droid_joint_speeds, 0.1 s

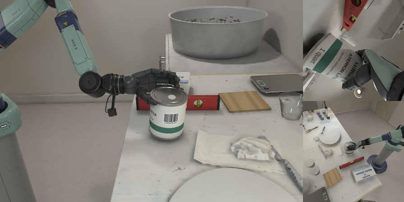R joints -73 58 -47 107 3 -64 -51, 581 388 899, 100 6 0, -6 100 4, 93, tips 20 -9 123, 26 109 123, 4 89 125, -12 95 122, -27 97 106. Camera 1124 -149 1260, -67 59 -45, 67 74 -4

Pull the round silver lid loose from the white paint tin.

[-0.01, 0.00, 0.00, 0.01, 0.01, 0.00, -0.01, 0.19, -0.005, -0.011, 0.000, 0.000, 0.000, 0.000, 0.000, 0.000, 0.000, 0.000, 0.000, 0.000, 0.000, 0.000, 0.000]
